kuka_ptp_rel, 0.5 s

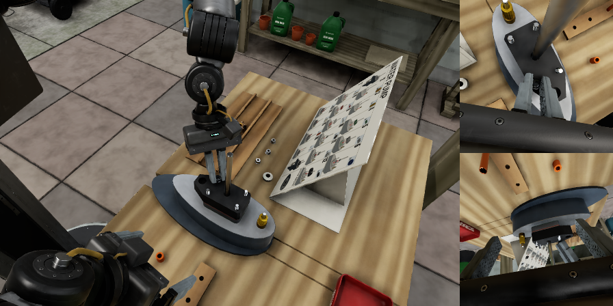R joints 62 22 -59 117 -82 -23 97, 466 -7 992, 17 56 -81, -96 29 0, 110. L joints 95 48 -116 124 -44 -18 -73, 480 212 945, 28 -35 -90, -77 -63 1, 12. Torso joints 790. Base. Camera 602 -128 1468, -18 61 -77, 94 34 5

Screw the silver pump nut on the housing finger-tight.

R: PTP_REL {A1 0.05, A2 0.02, A3 0.03, A4 0.02, A5 -0.03, A6 0.07, A7 0.04}
L: PTP_REL {A1 0.72, A2 -0.10, A3 -0.74, A4 -6.28, A5 1.48, A6 14.15, A7 -23.26}
L: GRIP(0.1)
